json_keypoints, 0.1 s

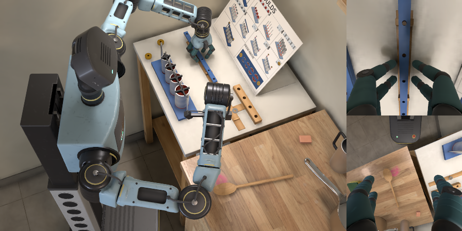R 411 -17 268, 0 0 -100, 0 100 0, 112, tips 19 -66 131, 19 66 131, -19 66 131, -19 -66 131. L 408 506 28, 0 0 -100, 92 40 0, 30, tips 18 23 131, 19 -23 131, -19 -23 131, -19 23 131. Base. Camera 276 -747 1550, 1 53 -85, 100 -1 0
{"right": {"points": [410.9, -17.1, 387.8, 410.8, -83.3, 268.0, 410.7, 48.4, 267.6], "thumb": [18.6, -65.8, 131.2], "index": [18.6, 65.7, 131.2], "middle": [-18.6, 65.7, 131.2], "ring": [-18.6, -65.7, 131.2]}, "left": {"points": [408.2, 506.2, 147.5, 430.7, 515.9, 27.5, 385.2, 496.2, 27.6], "thumb": [18.5, 22.8, 130.9], "index": [18.6, -23.0, 131.3], "middle": [-18.6, -22.8, 131.2], "ring": [-18.6, 22.6, 130.8]}, "base": [0.0, 0.0, 0.000]}

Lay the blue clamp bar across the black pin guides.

{"right": {"points": [410.8, -17.1, 387.7, 410.9, -83.2, 267.8, 410.8, 48.5, 267.6]}, "left": {"points": [408.1, 506.2, 147.2, 430.2, 515.7, 27.1, 385.8, 496.6, 27.2], "thumb": [18.5, 20.3, 130.9], "index": [18.6, -20.6, 131.2], "middle": [-18.6, -20.3, 131.2], "ring": [-18.6, 20.6, 130.8]}}
